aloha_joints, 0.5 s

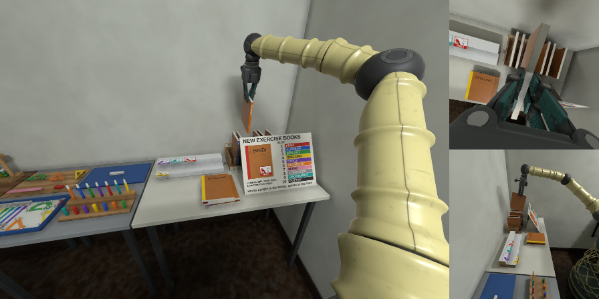R joints 146 45 38 67 -63 -88 28, 823 -573 455, 21 -12 -97, -36 -93 4, 11. Torso joints 490. Base. Head -29 28. Camera 130 -45 607, 77 -43 -47, -48 -88 0
[2.556, 0.788, 0.665, 1.174, -1.105, -1.543, 0.481, 0.10, 0.490, 0.000, 0.000, 0.000, -0.505, 0.490]

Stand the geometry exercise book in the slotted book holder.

[2.383, 0.741, 0.655, 0.817, -1.002, -1.686, 0.188, 0.00, 0.490, 0.000, 0.000, 0.000, -0.505, 0.490]
